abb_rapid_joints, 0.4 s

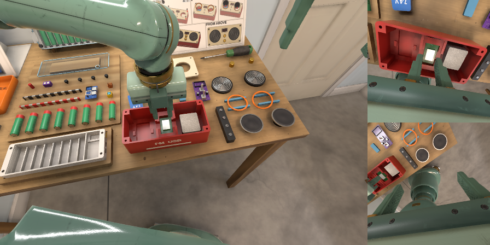R joints 136 38 -95 106 -103 121 -153, 453 -159 288, 0 0 -100, 0 -100 0, 110. L joints 113 33 -102 121 123 -96 136, 419 107 88, 0 0 -100, 34 -94 0, 25. Torso joints 228. Base. Camera 183 11 446, 52 9 -85, 17 -99 0
T_ROB_R: MoveAbsJ [135.5,38.3,-95.0,105.8,-102.7,120.9,-153.1], vmax, fine, tool0;
T_ROB_R: g_MoveTo 110.0;
T_ROB_L: MoveAbsJ [112.8,33.1,-102.4,121.2,122.5,-95.7,135.5], vmax, fine, tool0;
T_ROB_L: g_MoveTo 24.8;
Set_torso [227.7];
Set_base [0.0,0.0,0.0];

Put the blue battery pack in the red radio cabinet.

T_ROB_L: MoveAbsJ [113.4,43.0,-102.9,116.0,124.4,-98.0,127.1], vmax, fine, tool0;
T_ROB_L: g_MoveTo 49.8;
